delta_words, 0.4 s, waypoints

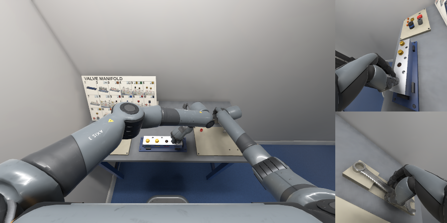R 350 737 521, 0 100 -1, 6 1 100, 25, tips 17 26 124, 25 68 125, 6 68 124, -13 40 67. L 55 661 324, 0 100 0, 81 0 59, 6, tips 17 -35 123, 24 -56 124, 6 -59 124, -14 -42 57. Base. Head 0 52. Camera 751, 0 78 62, 100 0 0

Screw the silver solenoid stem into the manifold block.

R left 1 up 1 near 2 cw 2 close 1t500500500i500500500m500500500r500500499 L up 2 near 2 ccw 4 open 10t500506500i501493500m500495500r500500502 B500500500 E500500
